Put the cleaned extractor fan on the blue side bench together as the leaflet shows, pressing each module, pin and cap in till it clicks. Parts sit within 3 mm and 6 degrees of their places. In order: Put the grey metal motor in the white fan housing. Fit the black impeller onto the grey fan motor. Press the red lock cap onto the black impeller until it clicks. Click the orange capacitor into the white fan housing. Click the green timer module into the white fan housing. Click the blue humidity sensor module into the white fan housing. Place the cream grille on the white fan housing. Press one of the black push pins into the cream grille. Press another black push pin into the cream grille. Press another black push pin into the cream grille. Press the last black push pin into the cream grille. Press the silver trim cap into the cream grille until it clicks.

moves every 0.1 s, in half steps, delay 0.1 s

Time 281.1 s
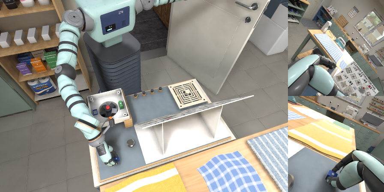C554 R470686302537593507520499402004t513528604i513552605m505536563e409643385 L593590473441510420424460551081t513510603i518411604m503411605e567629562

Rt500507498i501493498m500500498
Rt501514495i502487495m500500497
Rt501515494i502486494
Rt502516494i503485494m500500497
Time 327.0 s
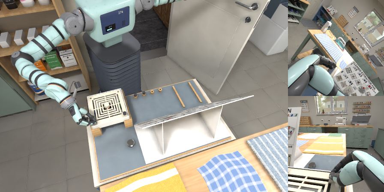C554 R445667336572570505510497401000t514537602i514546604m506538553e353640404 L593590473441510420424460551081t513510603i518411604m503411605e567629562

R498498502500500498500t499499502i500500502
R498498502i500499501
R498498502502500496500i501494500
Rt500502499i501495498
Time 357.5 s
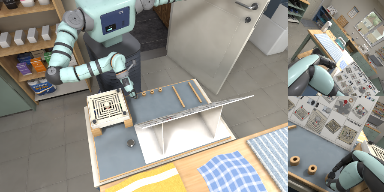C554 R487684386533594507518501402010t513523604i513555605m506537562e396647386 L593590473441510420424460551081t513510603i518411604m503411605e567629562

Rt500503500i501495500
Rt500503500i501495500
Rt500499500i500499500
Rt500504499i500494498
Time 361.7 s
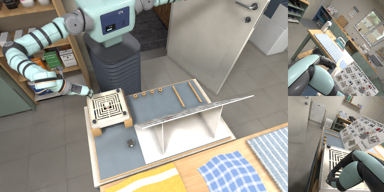C554 R435661368506594534599499484004t513526604i514549605m506537552e353626402 L593590473441510420424460551081t513510603i518411604m503411605e567629562

R498512504
R500514502
R500514502
R498514502
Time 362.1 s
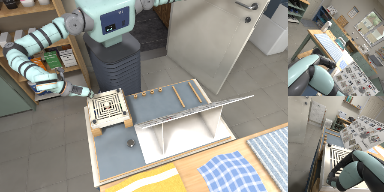C554 R435664368507594533599498484004t513526604i514549605m506537552e353628402 L593590473441510420424460551081t513510603i518411604m503411605e567629562

R498516502
R498516502
R498518502
hold
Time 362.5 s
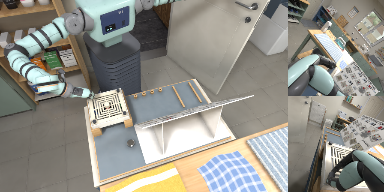C554 R435667368507594533599498484004t514526604i514549605m506537552e353629402 L593590473441510420424460551081t513510603i518411604m503411605e567629562

hold
R498500502
R498494502
R498492502
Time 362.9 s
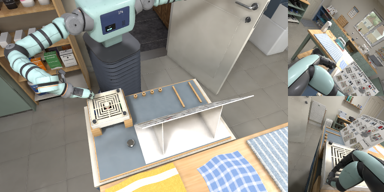C554 R435667368507594533599498484004t514526604i514549605m506537552e353629402 L593590473441510420424460551081t513510603i518411604m503411605e567629562

hold
hold
hold
Rt500509498i501492498
R498492502t500503499i500497499
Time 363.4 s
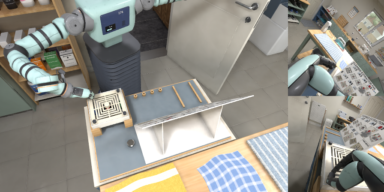C554 R435666368507594533599498484005t513526604i513549605m506537552e353629402 L593590473441510420424460551081t513510603i518411604m503411605e567629562

Rt500499500i500501500
hold
Rt500498500i500501500
Rt500498500i500502500
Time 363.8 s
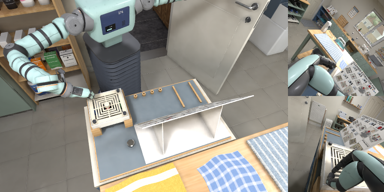C554 R435666368507594533599498484007t513525604i513551605m506537552e353628402 L593590473441510420424460551081t513510603i518411604m503411605e567629562

Rt500497500i500503500
hold
Rt500499500i500504500m500499504
R498486502m500498506
R500472500t500499501m500498506
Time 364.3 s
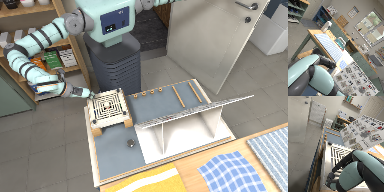C554 R435665368507594533599498484011t513522604i513555605m506537554e353628402 L593590473441510420424460551081t513510603i518411604m503411605e567629562

R507456489500504500500m499500505
R520446472502510500500i500501500m499501504
R534454452502518498500m500500502
R549468434502526498500m500500502
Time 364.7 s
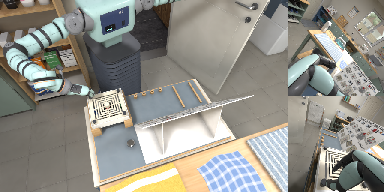C554 R437657365508594533598499480013t513521605i513557605m505536560e355626400 L593590473441510420424460551081t513510603i518411604m503411605e567629562

R556484425502530498500t500494500i500506500m500501501
R554498426500534498500t500488500i500512500m500501501
R551506430500534498500t500488500i500512500
R547510433500534498500
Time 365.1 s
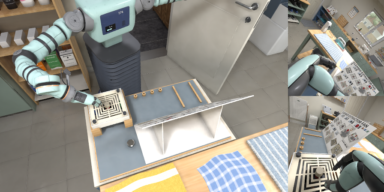C554 R450654347517593533590499457024t513514605i513565606m505537562e371631390 L593590473441510420424460551081t513510603i518411604m503411605e567629562

R545516435500536498500
R544522437500536498500
R544528439500536498500
R544532439500536498500
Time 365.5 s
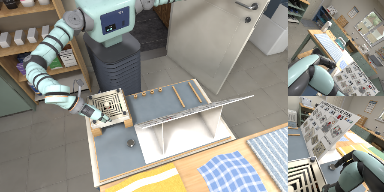C554 R461658333526592530577499436033t513508605i513570605m505537562e383633386 L593590473441510420424460551081t513510603i518411604m503411605e567629562

R544540441500534498500
R548552444500534498500
R546560456500532498500
R544564471500526500500
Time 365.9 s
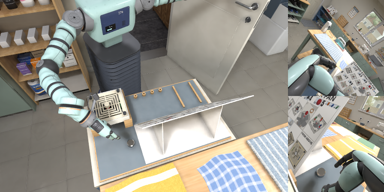C554 R470667321533591525561500421033t513508605i513571605m505537562e394636384 L593590473441510420424460551081t513510603i518411604m503411605e567629562

R534556488500518500500
R520540499498512500500
R510522503
hold
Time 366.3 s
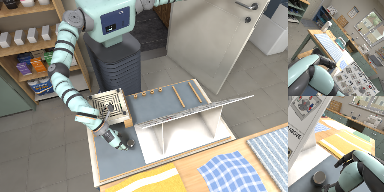C554 R478678317536591521549501413033t513508605i513571605m505537562e402641384 L593590473441510420424460551081t513510603i518411604m503411605e567629562

hold
hold
R503508506500500498500
R509518509
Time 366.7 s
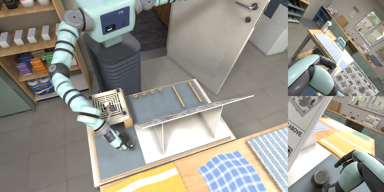C554 R478679317536591520548500412033t513508605i513571605m505537562e402641384 L593590473441510420424460551081t513510603i518411604m503411605e567629562

R515526512
R517528512
R515524510
R511516509t500503500i500497500
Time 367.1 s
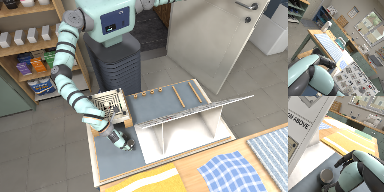C554 R482685319537591521548500412033t513508605i513571605m505537562e404644385 L593590473441510420424460551081t513510603i518411604m503411605e567629562

R505508507t500505500i500495500
R499502504
Rt500504500i500495500
R498498502t500504500i500495500
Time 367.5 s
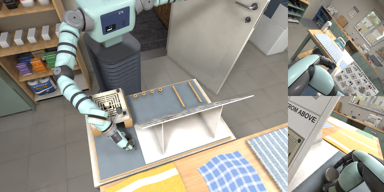C554 R484688320537591521548500412027t513512605i513567605m505537562e405646385 L593590473441510420424460551081t513510603i518411604m503411605e567629562

Rt500504500i500495500
Rt500504500i500495500
Rt500505500i500495500
Rt500505500i500495500
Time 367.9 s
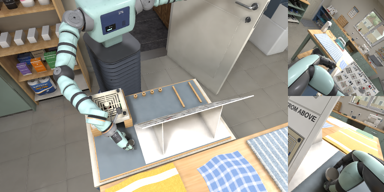C554 R484688320537591521548500412020t513516605i513561605m505537562e405646385 L593590473441510420424460551081t513510603i518411604m503411605e567629562

Rt499502500i499497500
Rt500506499i500494499
Rt500512497i501488497m500500497
Rt501517495i502483495
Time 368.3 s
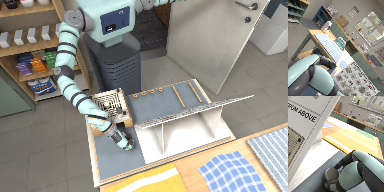C554 R484688320537591521548500412017t513518605i513559606m505537562e405646385 L593590473441510420424460551081t513510603i518411604m503411605e567629562

R498494502
R496480501500502498500t502517496i503482495m500500497
R493464505
R486442512500504500500t501517496m500500497
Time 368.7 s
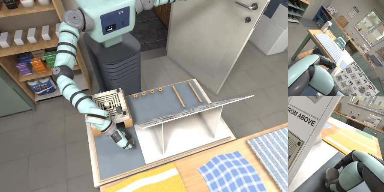C554 R483686320538590520547500412015t513520604i513558606m505537558e405645385 L593590473441510420424460551081t513510603i518411604m503411605e567629562

R479424521500504500500
R470416532500506500500m500500497
R462416541500508500500
R457422551500508500500
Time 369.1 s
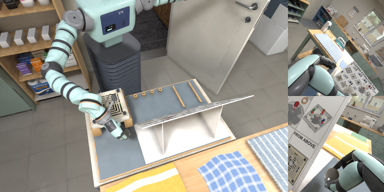C554 R478668326539591517543499410015t512519605i514558606m505537554e391637384 L593590473441510420424460551081t513510603i518411604m503411605e567629562

R454430559502508500500t502518495m500501498e432452509
R449440566502508500500
R446452572502508500500
R444468577502508500500
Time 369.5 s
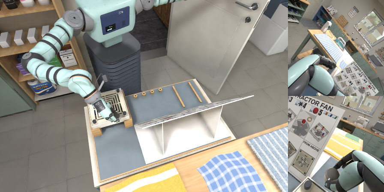C554 R467655340540591514536499407016t512520604i514558606m505538553e374627388 L593590473441510420424460551081t513510603i518411604m503411605e567629562

R441486579502506500500
R446506574502504500500
R458522561502504500500
R475530539
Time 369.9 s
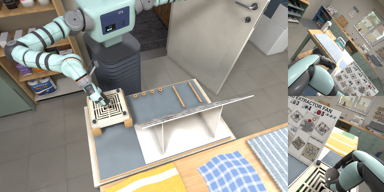C554 R457656356540591512532498405016t512520604i514558606m505538553e360619396 L593590473441510420424460551081t513510603i518411604m503411605e567629562

R488528519
R495516505502500500500
hold
hold
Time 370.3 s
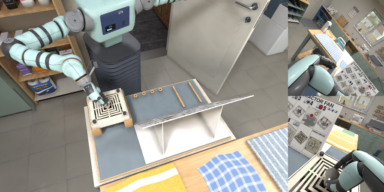C554 R455661358540591513531499405016t512520604i514558606m505538553e359619397 L593590473441510420424460551081t513510603i518411604m503411605e567629562

Rt503517496
hold
R498504502
R498510502
R498514500
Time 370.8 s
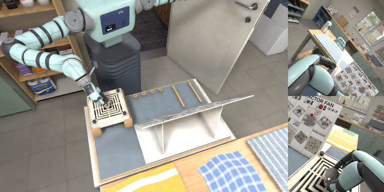C554 R455661358540591513532499405016t514519605i514558606m505538553e359619397 L593590473441510420424460551081t513510603i518411604m503411605e567629562

R498514500
R498512502
R498512502
R498512502498500500500
